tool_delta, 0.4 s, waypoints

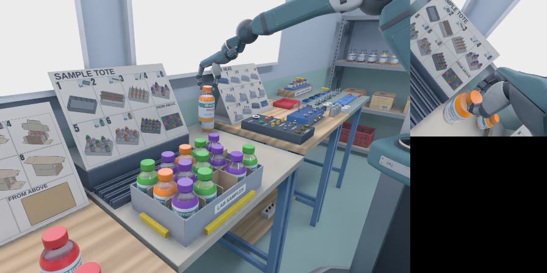R 13 178 943, -9 99 5, -87 -11 48, 28, tips 15 24 125, 21 68 126, 4 66 125. Base. Camera 412, 1 37 93, 100 -3 0

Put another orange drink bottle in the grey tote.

R633410458500503475485t502522494i499486496m500494498 B500500500
